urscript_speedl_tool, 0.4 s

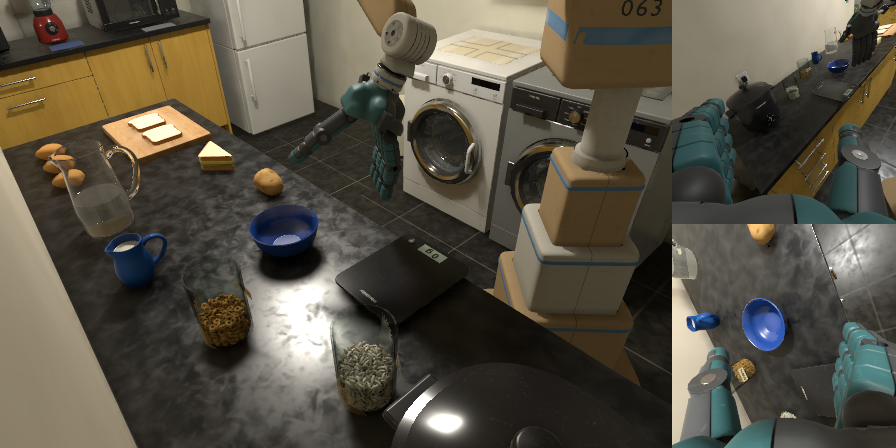R -17 449 813, -48 88 -4, 86 48 17, 156, tips 0 -96 181, 43 93 184, 14 93 184, -14 93 184, -43 93 184. L 579 322 416, -95 30 -4, 5 30 95, 156, tips 0 97 180, 43 -93 183, 14 -93 183, -14 -93 183, -43 -93 183. Camera 1538, -4 59 81, 100 7 0

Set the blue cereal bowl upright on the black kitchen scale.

speedl(in_tool([0.021, -0.013, 0.058, 0.32, -0.08, 0.03]), a=5) # right
rq_move(0) # right
set_thumb([0.000, 0.000, 0.000]) # right
set_index([0.000, 0.000, 0.000]) # right
set_middle([0.000, 0.000, 0.000]) # right
set_ring([0.000, 0.000, 0.000]) # right
set_little([0.000, 0.000, 0.000]) # right
speedl(in_tool([0.000, 0.000, 0.000, 0.00, 0.00, 0.00]), a=5) # left
rq_move(0) # left
set_thumb([0.000, 0.000, 0.000]) # left
set_index([0.000, 0.000, 0.000]) # left
set_middle([0.000, 0.000, 0.000]) # left
set_ring([0.000, 0.000, 0.000]) # left
set_little([0.000, 0.000, 0.000]) # left
